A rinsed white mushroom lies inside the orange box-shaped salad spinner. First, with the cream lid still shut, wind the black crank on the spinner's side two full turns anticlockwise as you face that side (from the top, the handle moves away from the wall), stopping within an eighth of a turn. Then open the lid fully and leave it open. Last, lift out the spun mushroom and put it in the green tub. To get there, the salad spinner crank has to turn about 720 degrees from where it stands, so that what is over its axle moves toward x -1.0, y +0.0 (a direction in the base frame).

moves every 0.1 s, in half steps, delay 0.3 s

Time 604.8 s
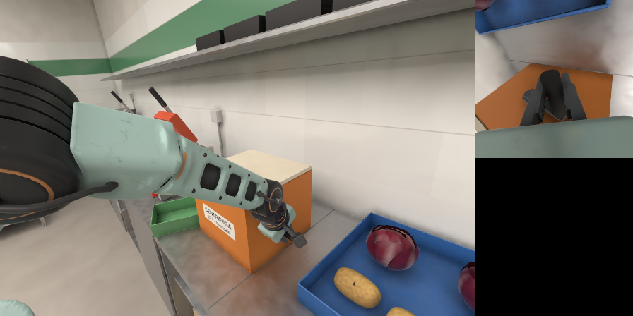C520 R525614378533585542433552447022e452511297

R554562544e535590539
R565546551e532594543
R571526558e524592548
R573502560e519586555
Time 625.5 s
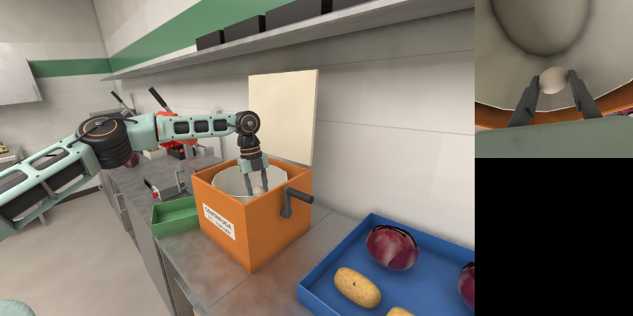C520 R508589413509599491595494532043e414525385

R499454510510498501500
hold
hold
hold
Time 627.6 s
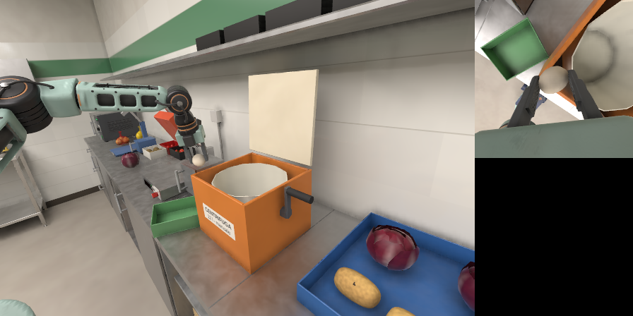C520 R454572441510597524599491493043e360503389

R440602527514524503500e447536513
R454610522514522503500e457540516
R458614522512522503500e463544517
R460612522512522503500e465546517
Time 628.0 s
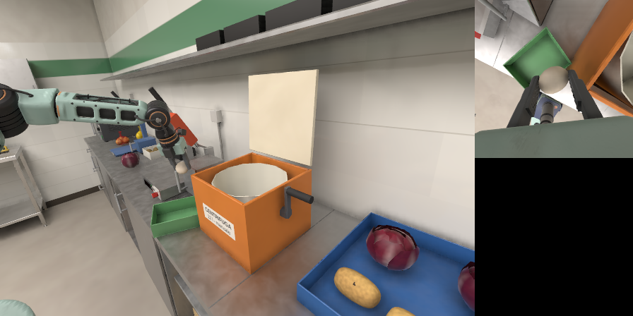C520 R438585449512594531597496476043e348508390

R460608520512522501500e471548517
R467590515510518501500e475542514
R475568510508514501500e483532510
R486538505
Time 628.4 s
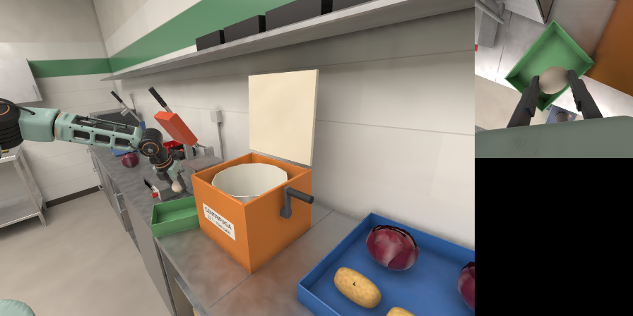C520 R430606453515592537593500462043e342517393

hold
hold
R500498500500500500500
hold
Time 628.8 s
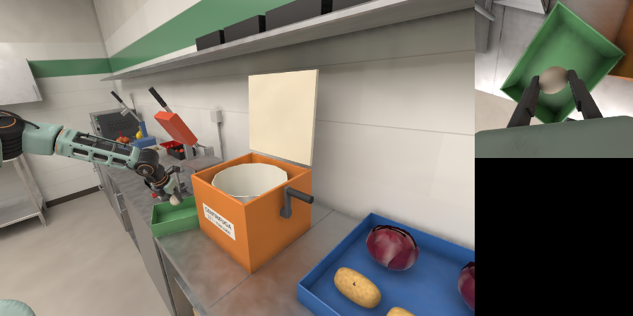C520 R426618455517590539589503455043e339521395

R500502500
R502518502
R503536506
R505552508e510536517
R505558510e508542517
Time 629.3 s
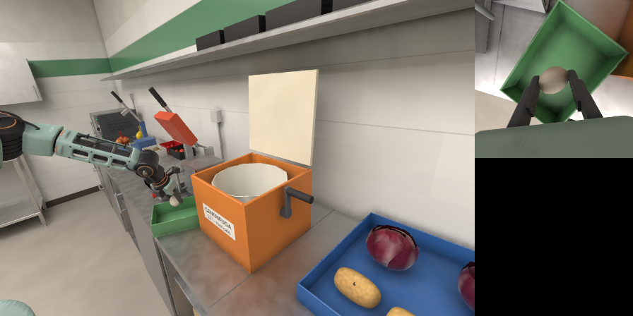C520 R426619456517590539589503455043e340522395

R505560508e511542517
R503560510e513540515
R503548508e513534513
R503534506502500500514e509526509
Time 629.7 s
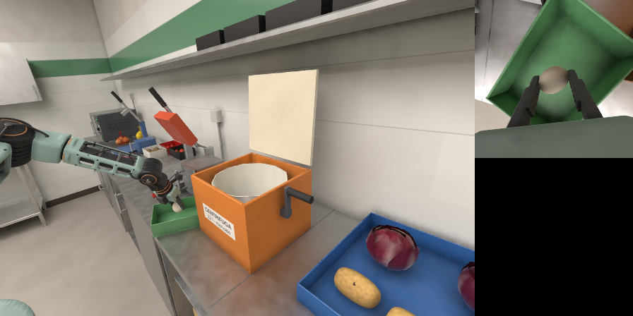C520 R427630457517590539589502455043e342529398

R500518502
R500506500500500500500
hold
R500494498
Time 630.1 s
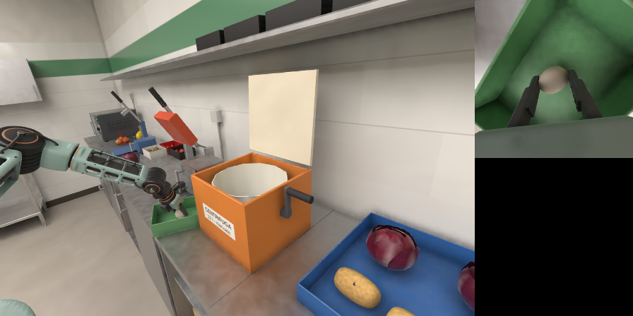C520 R427637459517590540589503455050e344534400

R497480494
R495458488
R492430483e480452482
R490410479e476440474
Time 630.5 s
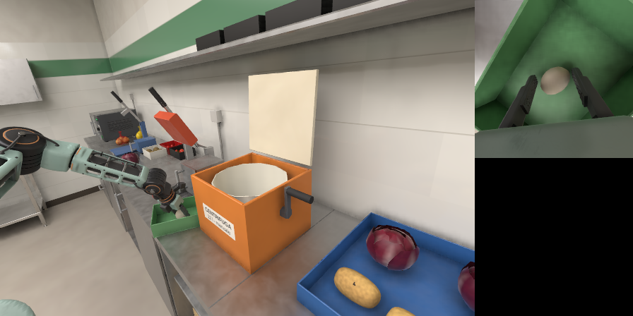C520 R427636458517590539589503455057e343533400

R490400475e473432468
R488396473e475428464
R490396473e477430462
R488400473e476436460
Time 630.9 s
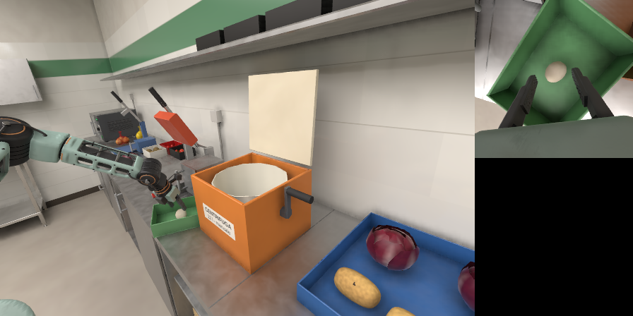C520 R425621455517590540589503455057e339523395

R490416477e481448465
R492436483
R495464490
hold
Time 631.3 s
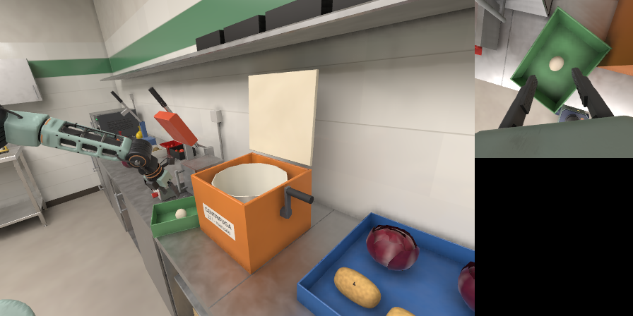C520 R423603450517590540589503455057e335510388

R500496500
hold
hold
hold
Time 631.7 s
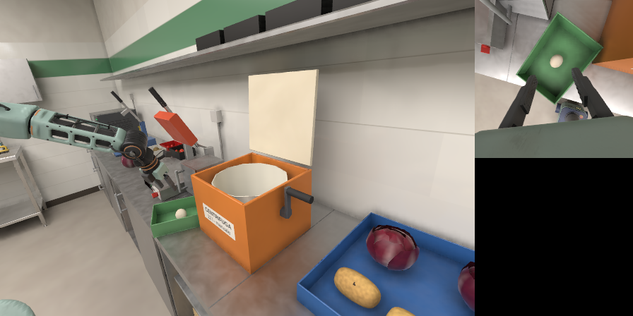C520 R423599449517590539589503455057e334507386

hold
hold
hold
hold
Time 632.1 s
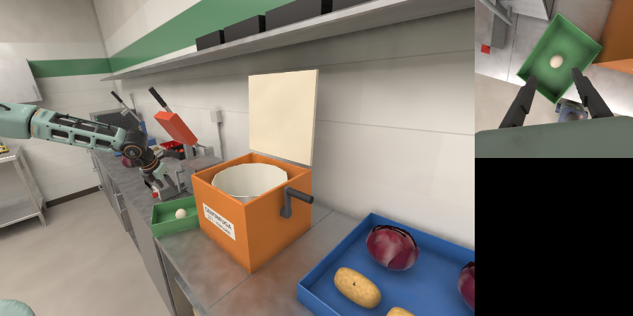C520 R423598449517590539589503455057e334507386

hold
hold
hold
hold
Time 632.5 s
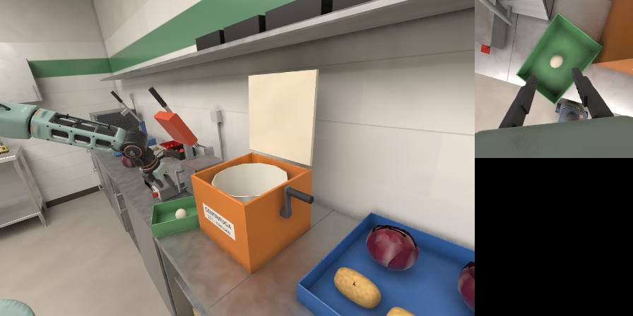C520 R423598449517590539589503455057e334507386

done
